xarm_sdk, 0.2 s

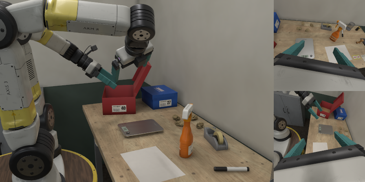R 422 -79 1316, 11 78 -62, 93 15 35, 110. L 439 237 1194, 75 -24 -61, -29 -96 2, 110. Camera 159 -941 1492, 30 91 -27, 95 -32 -2
right.set_servo_cartesian([422.0, -78.6, 1315.7, 150.8, -44.7, 120.6])
right.set_gripper_position(850)
left.set_servo_cartesian([439.1, 237.0, 1194.5, 178.4, -52.1, -15.4])
left.set_gripper_position(850)

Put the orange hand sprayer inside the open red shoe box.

right.set_servo_cartesian([422.0, -78.5, 1315.7, 150.8, -44.6, 120.6])
left.set_servo_cartesian([478.6, 203.2, 1173.8, 178.3, -52.5, -21.8])
